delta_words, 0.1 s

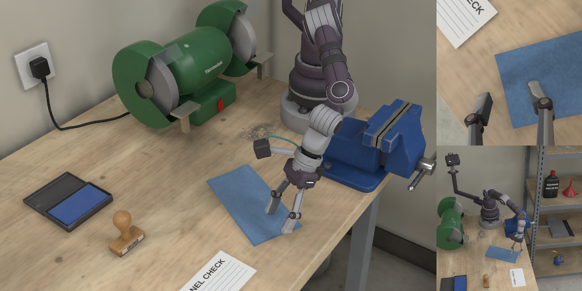R 69 627 656, -38 91 -17, -43 -1 90, 42. Camera 1564, -3 58 81, 100 6 0

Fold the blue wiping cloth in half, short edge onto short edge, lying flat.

R down 4
